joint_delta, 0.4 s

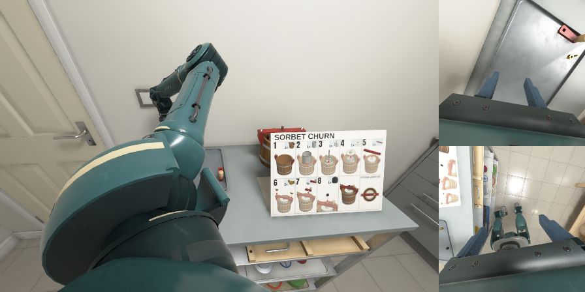R joints 111 31 -66 107 -60 115 -93, 337 -104 376, 0 0 -100, 0 -100 0, 110. L joints 125 41 98 80 -115 -72 -124, 178 708 151, 17 -3 -99, -15 -99 0, 54. Torso joints 457. Base. Head 62 35. Camera 71 78 513, 39 73 -57, 88 -47 0

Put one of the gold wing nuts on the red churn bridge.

L467658459368503492513500 B500500500
